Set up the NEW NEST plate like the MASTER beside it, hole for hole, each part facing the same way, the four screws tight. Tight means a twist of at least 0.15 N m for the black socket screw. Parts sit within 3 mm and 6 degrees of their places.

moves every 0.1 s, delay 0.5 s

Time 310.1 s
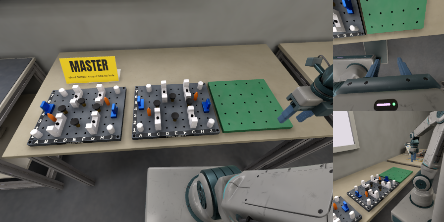C555 R596608312500600500600500507050e546524244 E499554

hold
hold
hold
hold
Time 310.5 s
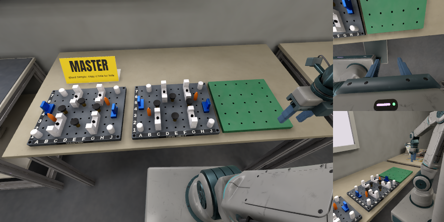C555 R596608312500600500600500507050e546524244 E499554

done
